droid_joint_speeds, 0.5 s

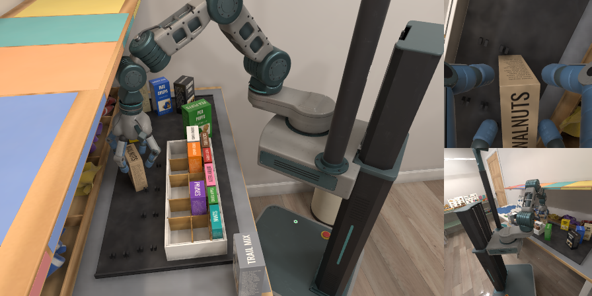R joints -1 -61 32 93 1 47 46, 443 411 112, 7 12 -99, 96 26 10, 75, tips 0 -47 157, 47 0 157, 0 47 157, -48 0 157. Torso joints 591. Base. Camera -158 868 704, 42 -66 -62, -85 -53 -1

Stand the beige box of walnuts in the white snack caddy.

[0.00, 0.00, 0.00, 0.00, 0.00, 0.00, 0.00, 0.64, 0.000, 0.012, 0.000, -0.012, 0.000, 0.000, 0.000, -0.012, 0.000, 0.012, 0.000, 0.000, 0.000, 0.000, 0.000, 0.000]
